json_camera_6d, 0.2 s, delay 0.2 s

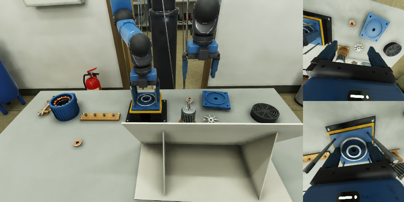R -22 -16 735, 8 77 63, 99 -2 -10, 83. L 177 -101 669, 6 78 63, 100 -2 -7, 94. Camera 525, -6 -78 -63
{"right": {"position": [-0.022, -0.016, 0.735], "rotation": [0.064, -0.635, 0.770, 0.995, -0.019, -0.099], "gripper": 0.083}, "left": {"position": [0.177, -0.101, 0.669], "rotation": [0.047, -0.630, 0.775, 0.997, -0.018, -0.075], "gripper": 0.094}}

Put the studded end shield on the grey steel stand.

{"right": {"position": [-0.021, -0.012, 0.740], "rotation": [0.064, -0.635, 0.770, 0.996, -0.013, -0.094], "gripper": 0.077}, "left": {"position": [0.177, -0.101, 0.669], "rotation": [0.047, -0.630, 0.775, 0.997, -0.018, -0.075], "gripper": 0.094}}
